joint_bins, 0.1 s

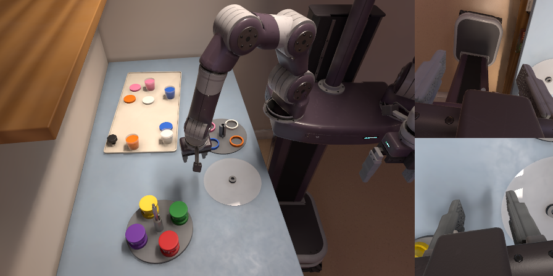R joints 64 15 49 101 -48 27 146, 119 -482 121, -33 -9 -94, -26 97 0, 56. L joints -34 -3 34 93 0 56 34, 350 -7 323, 0 0 -100, 0 -100 0, 94. Torso joints 769. Base. Camera 745 -434 853, -70 0 -72, 0 100 0

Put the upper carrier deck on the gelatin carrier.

142 124 133 130 124 128 132 151 128 128 128 128 128 128 128 255 128 128 128 128
